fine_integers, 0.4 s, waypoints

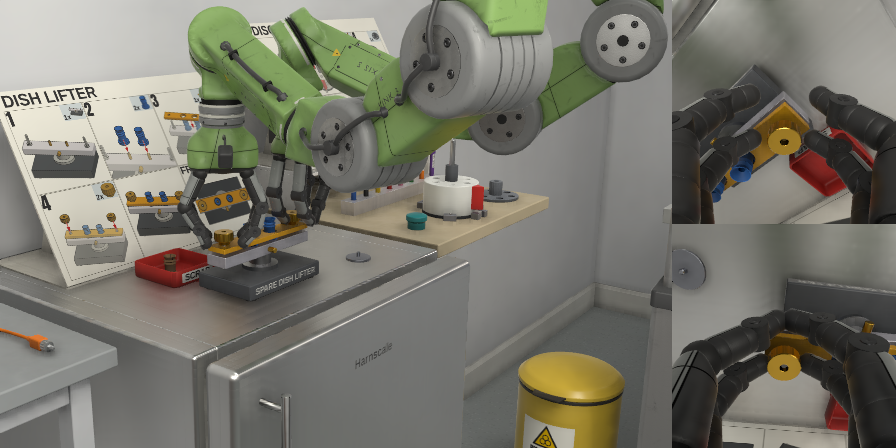R 490 -115 89, 0 0 -100, -4 100 0, 0, tips 18 -4 146, 18 7 146, -18 18 146, -18 -18 146. L 510 42 93, 0 0 -100, 77 64 1, 33, tips 18 25 146, 18 -24 146, -18 -25 146, -18 24 146. Base. Camera -214 927 422, 51 -82 -27, -85 -53 1
49032,-11473,8949,654,-31372,50,0,1844,-441,14573,1842,652,14587,-1842,1774,14608,-1842,-1822,14640,51030,4175,9293,13284,28441,70,3287,1831,2456,14641,1842,-2431,14638,-1842,-2481,14621,-1842,2402,14643,0,0,0

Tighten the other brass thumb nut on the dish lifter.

48998,-11430,9047,636,-31381,53,49,1844,458,14140,1842,-658,13934,-1842,491,14134,-1842,-404,14108,50363,2925,9223,57,31415,-13,3251,1830,2462,14639,1842,-2373,14614,-1842,-2449,14613,-1842,2439,14624,15,-27,-1
